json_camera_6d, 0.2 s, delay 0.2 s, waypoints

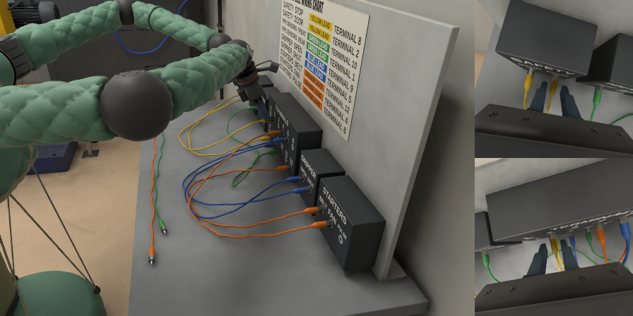R 87 -135 1149, 42 74 52, 17 50 -85, 27. L 32 -244 1417, 42 73 54, 21 50 -84, 27. Base. Camera 600, 0 -86 -51
{"right": {"position": [0.087, -0.135, 1.149], "rotation": [0.890, -0.449, -0.081, 0.174, 0.498, -0.849], "gripper": 0.027}, "left": {"position": [0.032, -0.244, 1.417], "rotation": [0.880, -0.471, -0.054, 0.215, 0.497, -0.841], "gripper": 0.027}, "base": [0.000, 0.000, 0.000]}

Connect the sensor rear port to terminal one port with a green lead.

{"right": {"position": [0.036, -0.130, 1.091], "rotation": [0.902, -0.353, -0.250, -0.041, 0.505, -0.862], "gripper": 0.030}, "left": {"position": [-0.022, -0.276, 1.421], "rotation": [0.802, -0.583, 0.132, 0.455, 0.451, -0.768], "gripper": 0.030}, "base": [0.000, 0.000, 0.000]}
